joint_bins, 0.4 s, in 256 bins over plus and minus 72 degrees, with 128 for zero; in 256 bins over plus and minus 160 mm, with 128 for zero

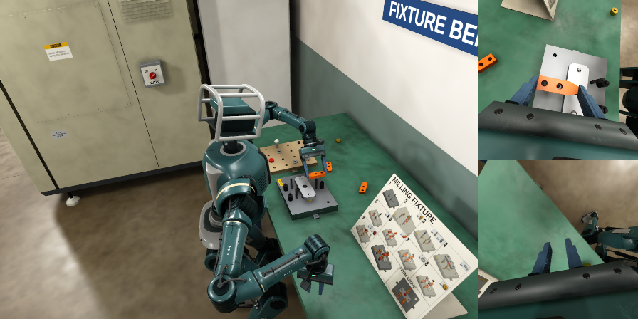R joints 123 107 -118 129 85 -99 -47, 271 -429 66, -1 0 -100, -95 32 1, 27. L joints 85 63 -81 127 103 -61 -20, 379 119 125, 9 -58 -81, -99 -17 1, 76. Torso joints 363. Base. Camera 125 -1096 1085, -6 82 -57, 99 -1 -11

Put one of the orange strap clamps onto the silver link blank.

128 128 128 128 128 128 128 62 125 128 127 128 125 130 128 152 128 128 128 128
